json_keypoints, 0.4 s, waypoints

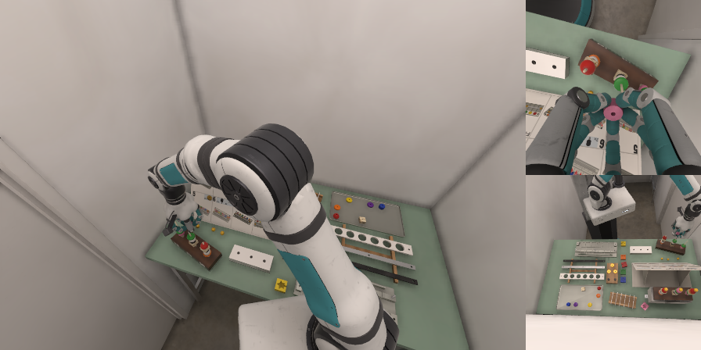R 461 381 208, 0 0 -100, 91 41 0, 20, tips 0 -18 146, 17 -5 146, 10 15 146, -11 14 146, -17 -6 146. Base. Camera 22 179 877, 69 -10 -72, -14 -99 0
{"arm": {"points": [461.3, 381.4, 327.9, 442.9, 372.7, 208.0, 479.3, 388.9, 207.9], "thumb": [0.0, -18.4, 146.3], "index": [17.4, -5.3, 145.6], "middle": [10.3, 14.6, 146.2], "ring": [-10.9, 13.8, 146.3], "little": [-17.0, -5.9, 146.4]}, "base": [0.0, 0.0, 0.000]}

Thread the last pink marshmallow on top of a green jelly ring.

{"arm": {"points": [465.6, 397.4, 327.6, 454.0, 392.5, 207.6, 477.2, 402.6, 207.6], "thumb": [0.0, -7.5, 141.1], "index": [3.5, -0.9, 137.2], "middle": [1.1, 2.3, 138.3], "ring": [-2.0, 1.8, 138.3], "little": [-2.0, -1.3, 137.5]}, "base": [0.1, -0.1, 0.000]}
